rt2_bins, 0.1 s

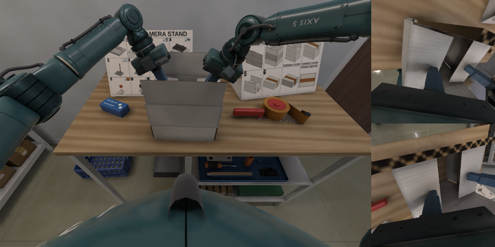R 553 -67 1044, 17 44 -88, -1 90 44, 0. L 558 67 1045, -17 -43 -89, 0 -90 44, 0. Base. Head 0 48. Camera 107 0 1353, 67 0 -74, 0 -100 0

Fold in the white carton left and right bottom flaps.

0 128 128 126 126 128 128 255 128 129 126 130 129 128 252 128 128 128 128 128
